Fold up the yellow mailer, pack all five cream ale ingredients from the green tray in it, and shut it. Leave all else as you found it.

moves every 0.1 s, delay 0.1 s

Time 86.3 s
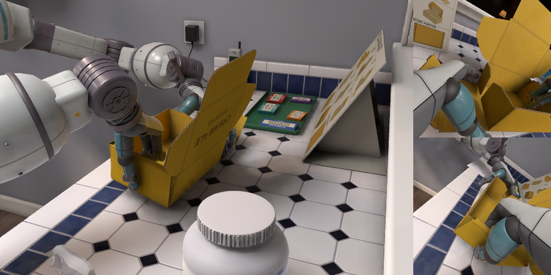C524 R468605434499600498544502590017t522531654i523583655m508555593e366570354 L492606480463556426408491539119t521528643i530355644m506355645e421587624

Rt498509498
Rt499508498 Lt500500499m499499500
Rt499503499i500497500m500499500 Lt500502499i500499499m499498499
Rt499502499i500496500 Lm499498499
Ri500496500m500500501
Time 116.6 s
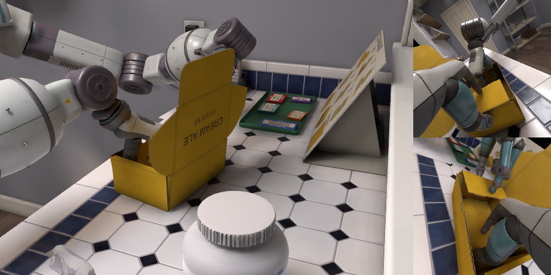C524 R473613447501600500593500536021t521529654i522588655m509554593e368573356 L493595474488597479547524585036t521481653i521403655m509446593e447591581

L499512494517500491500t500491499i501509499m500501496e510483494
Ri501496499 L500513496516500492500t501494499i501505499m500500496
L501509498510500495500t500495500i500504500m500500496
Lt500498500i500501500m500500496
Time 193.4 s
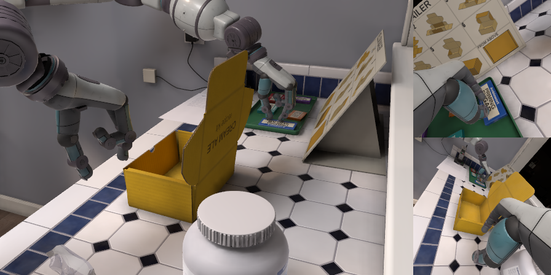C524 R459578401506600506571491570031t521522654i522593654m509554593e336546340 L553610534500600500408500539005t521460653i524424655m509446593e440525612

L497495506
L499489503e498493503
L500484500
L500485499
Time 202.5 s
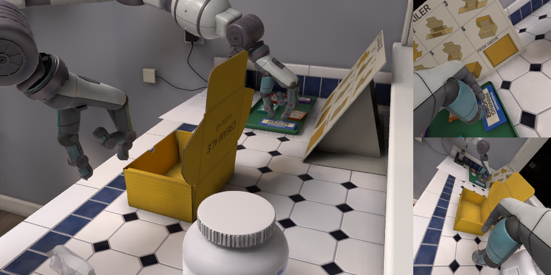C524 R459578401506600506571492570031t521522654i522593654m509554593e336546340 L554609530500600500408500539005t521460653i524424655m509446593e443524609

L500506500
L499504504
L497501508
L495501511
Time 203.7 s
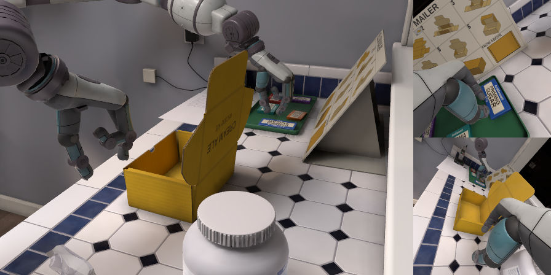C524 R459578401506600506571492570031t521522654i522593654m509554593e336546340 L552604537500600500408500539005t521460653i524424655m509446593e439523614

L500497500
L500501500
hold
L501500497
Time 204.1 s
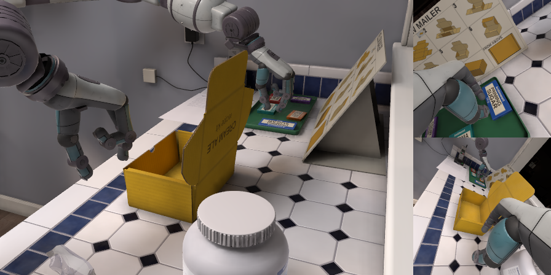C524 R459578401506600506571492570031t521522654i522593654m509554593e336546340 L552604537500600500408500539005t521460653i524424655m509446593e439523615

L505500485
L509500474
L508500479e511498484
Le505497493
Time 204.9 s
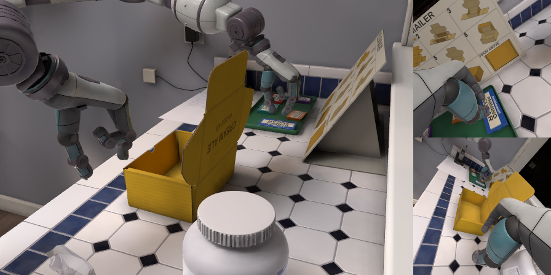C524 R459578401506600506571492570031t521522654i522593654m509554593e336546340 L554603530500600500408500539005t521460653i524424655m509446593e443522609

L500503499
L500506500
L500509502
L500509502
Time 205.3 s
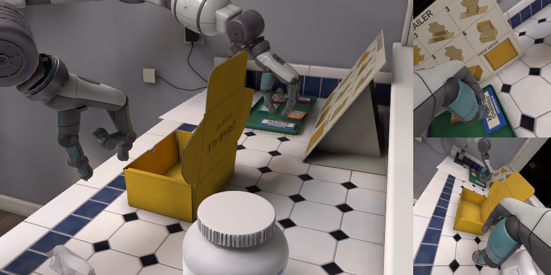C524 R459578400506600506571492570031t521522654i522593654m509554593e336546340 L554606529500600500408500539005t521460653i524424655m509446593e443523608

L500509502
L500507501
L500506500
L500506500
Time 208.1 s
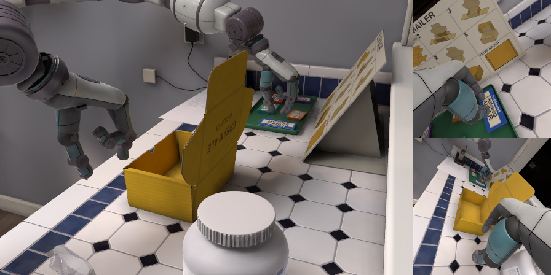C524 R459578401506600506571492570031t521522654i522593654m509554593e336545340 L553603530500600500408500539005t521460653i524424655m509446593e442522609

L501509500
L501510501
L501508502
L501507502
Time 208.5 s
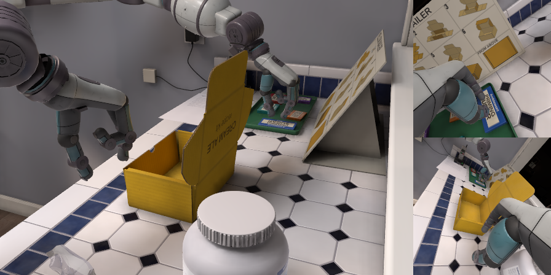C524 R459578400506600506571492570031t521522654i522593654m509554593e336546340 L554607530500600500408500539005t521460653i524424655m509446593e442524609

L501507501
L500507500
L500506500
L499503504
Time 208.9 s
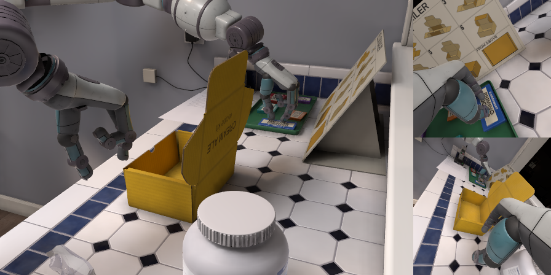C524 R459578400506600506571492570031t521522654i522593654m509554593e336546340 L554610530500600500408500539005t521460653i524424655m509446593e443525609

L497501508e496497506
L495501511e495497508
L495501511e495498508
L496501511
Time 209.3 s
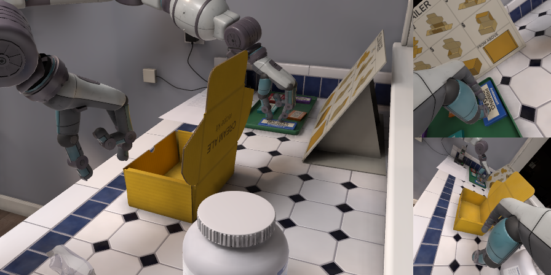C524 R459578400506600506571491570031t521522654i522593654m509554593e336546340 L552610534500600500408500539005t521460653i524424655m509446593e441524612

L496500509
L498495506
L499488503
L500484500
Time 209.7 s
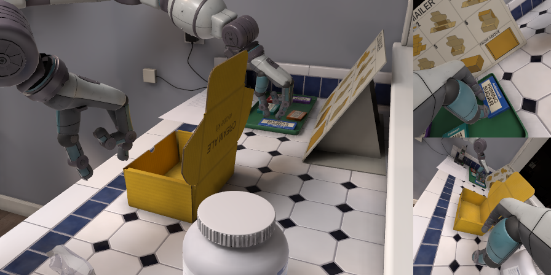C524 R459578401506600506571492570031t521522654i522593654m509554593e336546340 L551608537500600500408500539005t521460653i524424655m509446593e439523614

L500485499
L500491499
hold
L500500500
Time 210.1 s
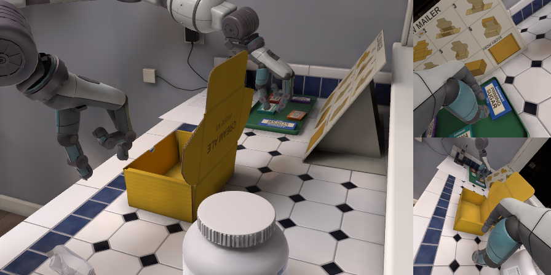C524 R459578400506600506571492570031t521522654i522593654m509554593e336546340 L551604537500600500408500539005t521460653i524424655m509446593e439523615

hold
L501500498
L505500486
L509500475
L507500480
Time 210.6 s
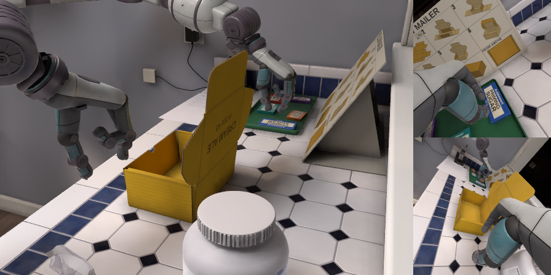C524 R459578401506600506571492570031t521522654i522593654m509554593e336546340 L554603530500600500408500539005t521460653i524424655m509446593e441523611

hold
L500500501
hold
hold
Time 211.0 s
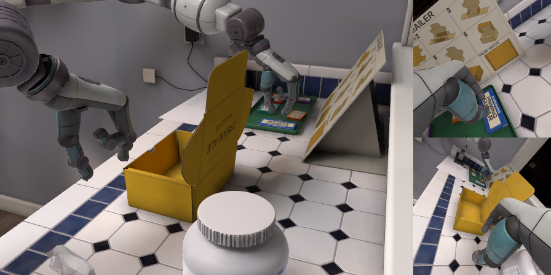C524 R459578401506600506571492570031t521522654i522593654m509554593e336546340 L554603530500600500408500539005t521460653i524424655m509446593e442523609

hold
L501504499
L501508501
L501510502e501500498
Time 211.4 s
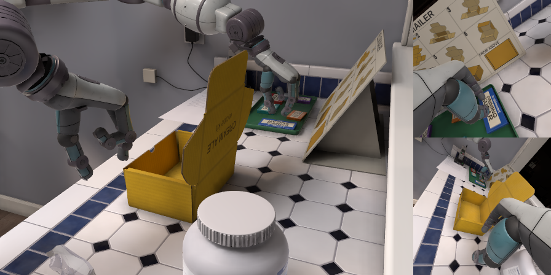C524 R459578400506600506571492570031t521522654i522593654m509554593e336546340 L554605530500600500408500539005t521460653i524424655m509446593e442523609

L501509502
L501507501
L500508500
L500506499
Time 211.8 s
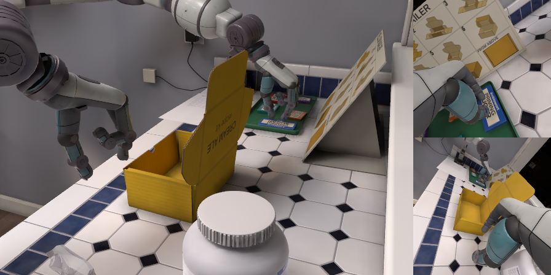C524 R459578401506600506571492570031t521522654i522593654m509554593e336546340 L554609530500600500408500539005t521460653i524424655m509446593e443524608

L500505500
L498503504
L496501508
L495501510500499500500
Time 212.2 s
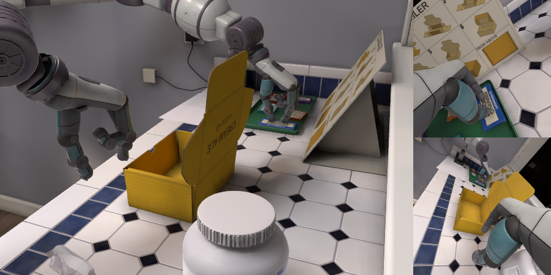C524 R459578400506600506571492570031t521522654i522593654m509554593e336546340 L554610532500600500408500539005t521460653i524424655m509446593e442524610

L496501511
L496501511
L496500510
L498495507
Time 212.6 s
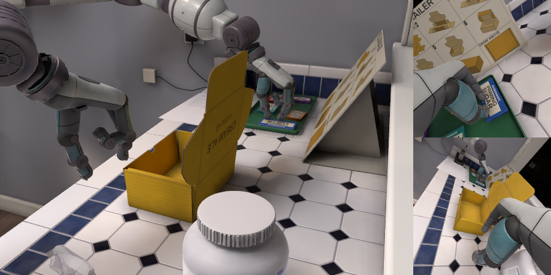C524 R459578400506600506571492570031t521522654i522593654m509554593e336546340 L552610536500600500408500539005t521460653i524424655m509446593e440525613

L500488503
L500484499
L500485499
L500491499
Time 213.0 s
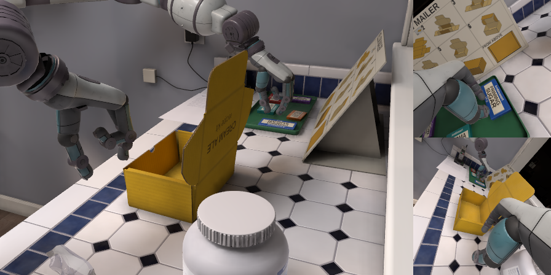C524 R459578400506600506571492570031t521522654i522593654m509554593e336546340 L552604537500600500408500539005t521460653i524424655m509446593e439523615

hold
hold
hold
L505500486e508497489
L508500474e514496480
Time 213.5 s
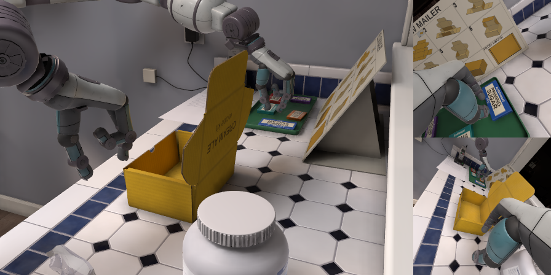C524 R459578401506600506571492570031t521522654i522593654m509554593e336546340 L552604536500600500408500538005t521460653i524424655m509446593e440523613

L507501477
hold
L500500500
hold
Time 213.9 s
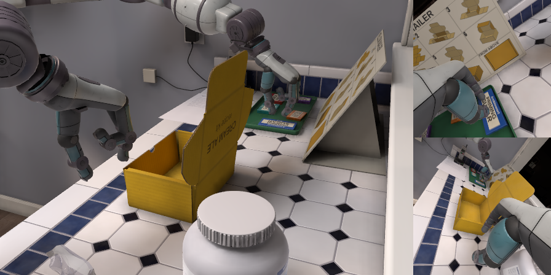C524 R459578400506600506571492570031t521522654i522593654m509554593e336546340 L554604529500600500408500539005t521460653i524424655m509446593e443522609

hold
hold
L500504499
L500508501
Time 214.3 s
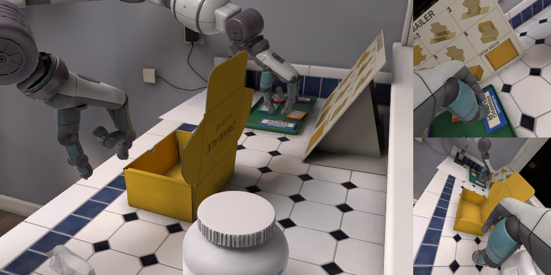C524 R459578400506600506571492570031t521522654i522593654m509554593e336546340 L554604529500600500408500539005t521460653i524424655m509446593e443522609

L500510503
L500509503
L500508501
L500507500
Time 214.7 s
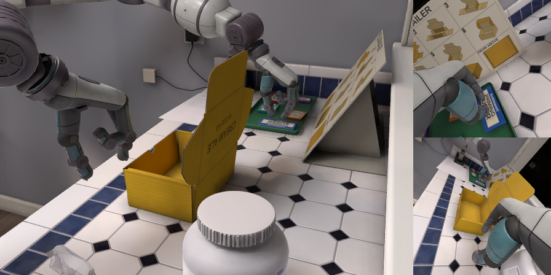C524 R459578401506600506571492570031t521522654i522593654m509554593e336546340 L554608530500600500408500539005t521460653i524424655m509446593e443524609

L500506499
L500505500
L498503504
L496502509
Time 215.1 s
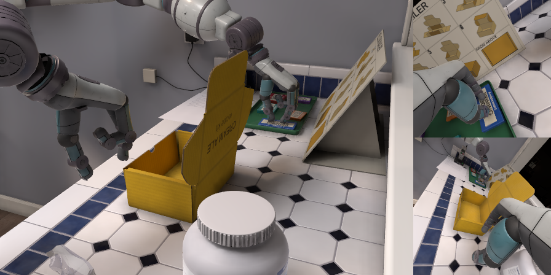C524 R459578400506600506571492570031t521522654i522593654m509554593e336546340 L554610530500600500408500539005t521460653i524424655m509446593e443525609

L496502511
L496501511
L495501511
L495500510
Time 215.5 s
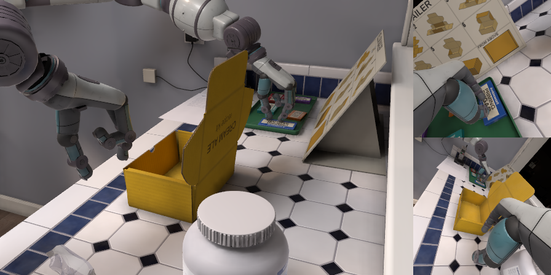C524 R459578401506600506571492570031t521522654i522593654m509554593e336546340 L552610534500600500408500539005t521460653i524424655m509446593e440525612

L497495507
L499489503
L501484500e499492501
L501484499
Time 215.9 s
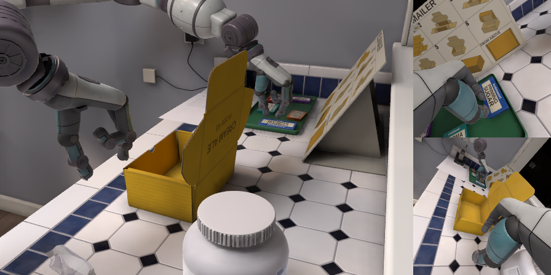C524 R459578401506600506571492570031t521522654i522593654m509554593e336546340 L551607537500600500408500539005t521460653i524424655m509446593e439523614

L500490499
hold
hold
hold
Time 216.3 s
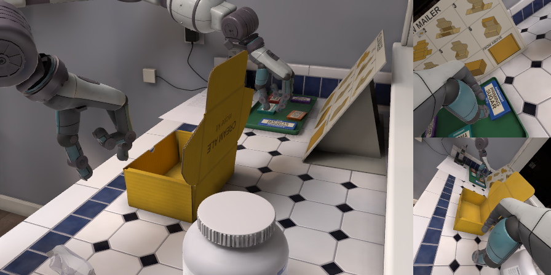C524 R459578400506600506571492570031t521522654i522593654m509554593e336546340 L551604536500600500408500539005t521460653i524424655m509446593e439522615

hold
L506500486
L510500474
L508500478
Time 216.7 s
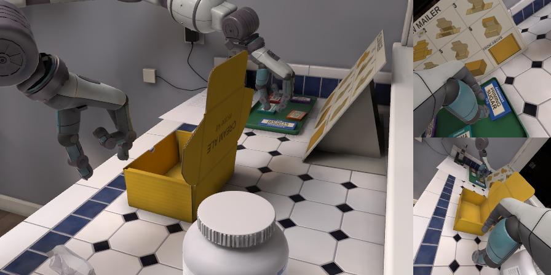C524 R459578401506600506571492570031t521522654i522593654m509554593e336546340 L553603531500600500408500539005t521460653i524424655m509446593e442522610

L503501492
hold
hold
L500500501
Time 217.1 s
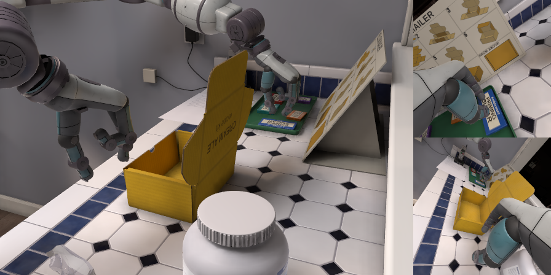C524 R459578401506600506571492570031t521522654i522593654m509554593e336546340 L554603529500600500408500539005t521460653i524424655m509446593e442522609

hold
L501503499
L500506501
L499509502
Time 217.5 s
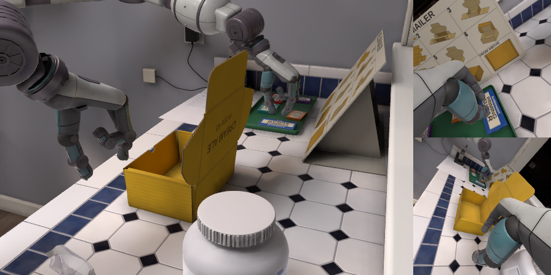C524 R459578400506600506571492570031t521522654i522593654m509554593e336546340 L554604529500600500408500539005t521460653i524424655m509446593e443523609

L500509503
L500508502
L500507501
L500507500
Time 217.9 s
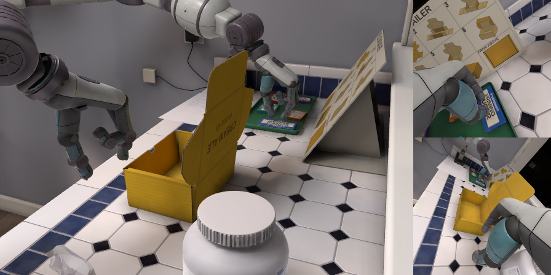C524 R459578401506600506571492570031t521522654i522593654m509554593e336546340 L554608530500600500408500539005t521460653i524424655m509446593e443524609

L500506500e501499498
L499505502
L498502506
L496502509
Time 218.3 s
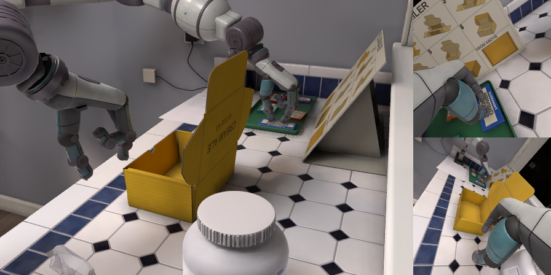C524 R459578400506600506571492570031t521522654i522593654m509554593e336545340 L554610531500600500408500539005t521460653i524424655m509446593e442524609

L495502511
L495501511
L495501511
L497498509
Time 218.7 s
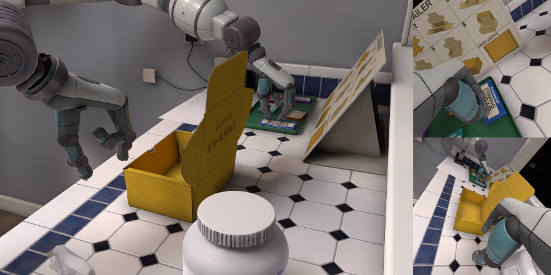C524 R459578401506600506571492570031t521522654i522593654m509554593e336545340 L552610535500600500408500539005t521460653i524424655m509446593e440524613

L498492505
L500486501
L500484499
L500487499
